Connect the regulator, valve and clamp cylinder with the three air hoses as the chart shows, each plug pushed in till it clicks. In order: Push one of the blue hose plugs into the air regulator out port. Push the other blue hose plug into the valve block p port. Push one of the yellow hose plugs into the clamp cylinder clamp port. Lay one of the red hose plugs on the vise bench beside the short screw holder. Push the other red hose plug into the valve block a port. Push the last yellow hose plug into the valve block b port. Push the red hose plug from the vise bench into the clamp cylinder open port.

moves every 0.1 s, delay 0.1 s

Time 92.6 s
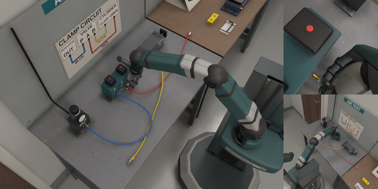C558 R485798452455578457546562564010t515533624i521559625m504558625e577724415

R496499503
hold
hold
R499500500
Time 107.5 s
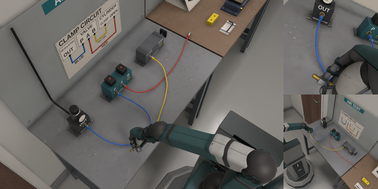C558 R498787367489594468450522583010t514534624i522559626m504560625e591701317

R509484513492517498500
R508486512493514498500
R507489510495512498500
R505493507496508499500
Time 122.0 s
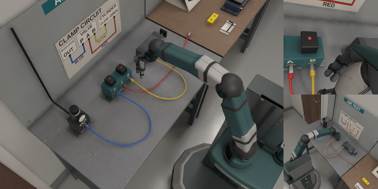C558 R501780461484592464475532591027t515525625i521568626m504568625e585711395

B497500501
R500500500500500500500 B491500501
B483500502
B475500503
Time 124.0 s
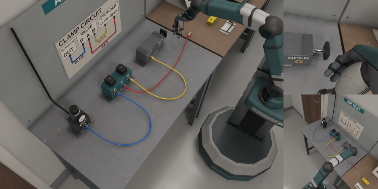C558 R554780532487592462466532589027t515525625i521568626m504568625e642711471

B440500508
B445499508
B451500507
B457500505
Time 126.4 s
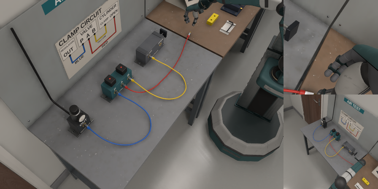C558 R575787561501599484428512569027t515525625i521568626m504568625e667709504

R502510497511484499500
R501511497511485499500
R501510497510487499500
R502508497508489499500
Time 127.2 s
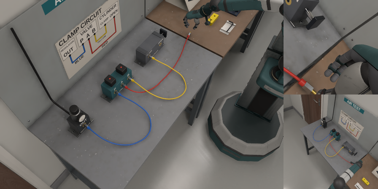C558 R576794560504600509410500544027t515525625i521568626m504568625e670708501

hold
hold
R499506497
R498513493499499500500
R496521491
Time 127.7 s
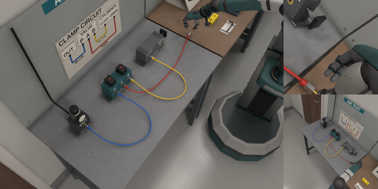C558 R576797558504600509410500543027t515525625i521568626m504568625e669708501

R496525491500499500500
R497524494500499500500
R499518497
R500512499
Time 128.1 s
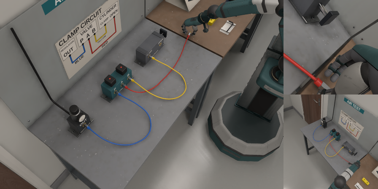C558 R574805556504600508409500542027t515525625i521568626m504568625e666709502

R500508500
hold
hold
Rt501507500i500494500m500495500
hold
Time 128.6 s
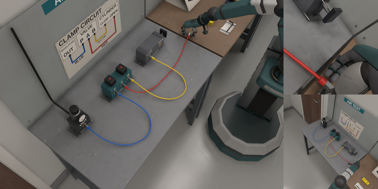C558 R574807556503600508409500542027t515525625i521568626m504568625e665710503

Rm500494500
Rt500507499i500492499m500494499
Rt500506499i500492499m500494499
Rt500501499i500492499m500499499
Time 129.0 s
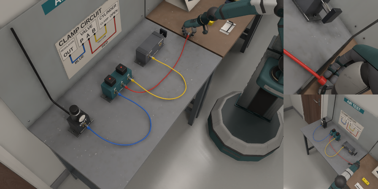C558 R574807556503600509409499542016t516532625i521565626m504562626e665710503

Ri500493500
Ri500492499
Rm501500500
Rt500508498i499492497m501498500
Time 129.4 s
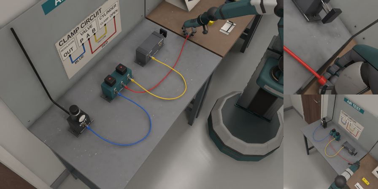C558 R574807556503600509409499542014t516532624i522560627m504561625e665710503

Rt501516495i499488495m500495498
Rt502522492i498484493m500493497
hold
Rt502520493
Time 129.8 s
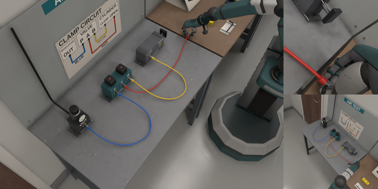C558 R574807556503600509409499542010t515534624i521559626m504560625e665710503

hold
hold
R501490500500499498500
R501478500501497497500
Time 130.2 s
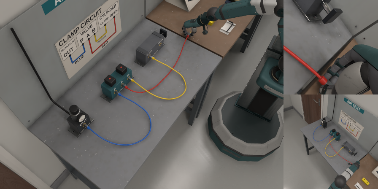C558 R574807556504600508409500542010t515534624i520559626m504560625e665710503

R500470499502493494500
R499472498503488491500t502513496i500489496m500496499
R497474498504485489500
R497476498504484489500
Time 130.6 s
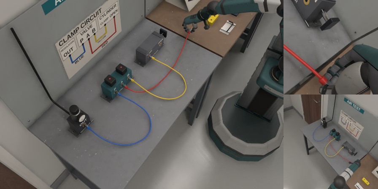C558 R574797555510599512406506533010t515534624i520559626m504560625e667709501

R498478496504484490500
R497480495503484490500
R496481494503484490500
R496484493503484490500
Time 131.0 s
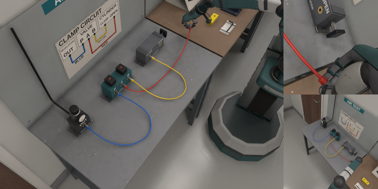C558 R574787554522595522403521509011t515534624i521559626m504560625e665710501

R496486491503483491500
R495488489502483492500
R495492488502486493500
R495495490501489494500
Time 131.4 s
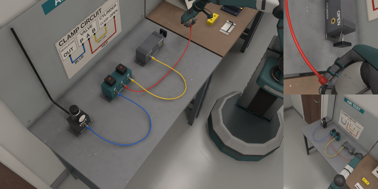C558 R572781551527591532406533487011t516534624i521559626m504560625e662711501

R496496492501492496500
R497497493500495498500
R499499495500497499500
R499499498
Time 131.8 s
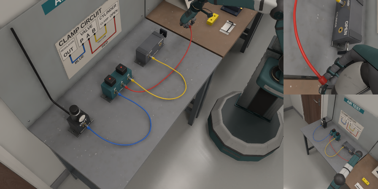C558 R571780548528589536410537478011t516534624i521559626m504560625e660712501

hold
hold
hold
B507500497
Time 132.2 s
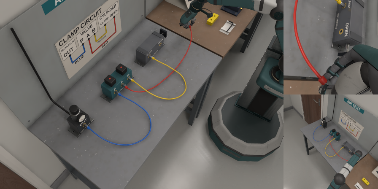C558 R570780547528589536410538477011t516534624i521559626m504560625e660712500

B519500491
B533500485
B545499479
R500500500 B555499474
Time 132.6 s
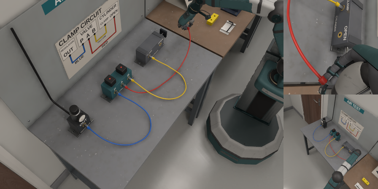C558 R567780543529589536410538479011t516534624i521559626m504560625e656712495

Rt500514495 B561498472
R500500500 B565498471
B566498471
B563498473
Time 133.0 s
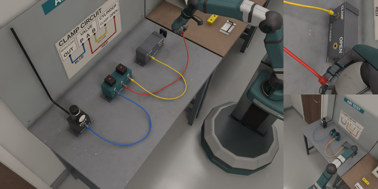C558 R558780534532589533408538487011t515534624i521559626m504560625e643712479

B556499475
B546499479
B535499484
R500500500 B522500490
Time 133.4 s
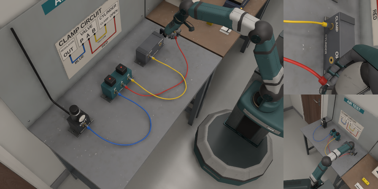C558 R548780526534589531408538493011t515534624i521559626m504560625e629712464

hold
hold
hold
hold
